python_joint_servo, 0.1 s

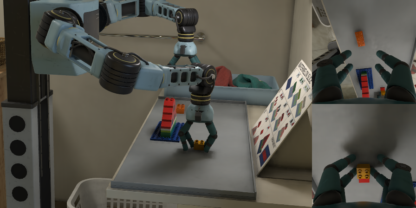R joints 69 38 -83 92 72 -85 -126, 494 -161 28, 1 -2 -100, -100 1 -1, 46, tips 19 -25 131, 19 37 131, -19 19 131, -19 -22 131. L joints 106 66 -106 120 -86 85 44, 411 249 156, 0 0 -100, 99 -17 0, 55, tips 19 35 131, 19 -36 131, -19 -35 131, -19 36 131. Torso joints 681. Base. Camera 552 -1675 559, -12 96 -26, 99 13 3
right.servo_j([1.201, 0.667, -1.451, 1.602, 1.262, -1.476, -2.201])
right.gripper.move(0.046)
right.move_thumb(0.019, -0.025, 0.131)
right.move_index(0.019, 0.037, 0.131)
right.move_middle(-0.019, 0.019, 0.131)
right.move_ring(-0.019, -0.022, 0.131)
left.servo_j([1.846, 1.153, -1.851, 2.102, -1.493, 1.487, 0.763])
left.gripper.move(0.055)
left.move_thumb(0.019, 0.035, 0.131)
left.move_index(0.019, -0.036, 0.131)
left.move_middle(-0.019, -0.035, 0.131)
left.move_ring(-0.019, 0.036, 0.131)
torso.move(0.681)
base.move(0.000, 0.000, 0.000)

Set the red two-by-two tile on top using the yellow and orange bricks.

right.servo_j([1.207, 0.598, -1.460, 1.574, 1.256, -1.483, -2.160])
right.move_middle(-0.019, -0.022, 0.104)
right.move_ring(-0.019, 0.020, 0.105)
left.move_ring(-0.019, 0.035, 0.131)
